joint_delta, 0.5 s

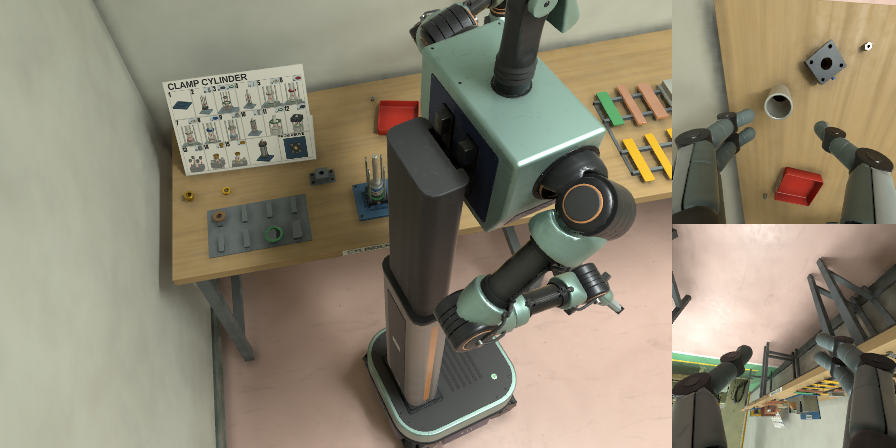R joints -46 -1 122 9 -46 -108, 284 -207 946, 51 12 -85, -23 97 0, 70, tips 0 -44 145, 12 43 147, -12 43 147. L joints 18 46 63 43 -88 56, 458 590 1020, 0 -1 -100, -25 -97 1, 65, tips 0 43 146, 12 -40 147, -12 -40 147. Torso joints 943. Base. Camera -460 -598 2317, 15 53 -84, 92 -39 -9

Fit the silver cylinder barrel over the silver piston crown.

R500500500500500500499t500501500i500500500m500500500 L532462403456560453501i500498500m500499500 B500500500
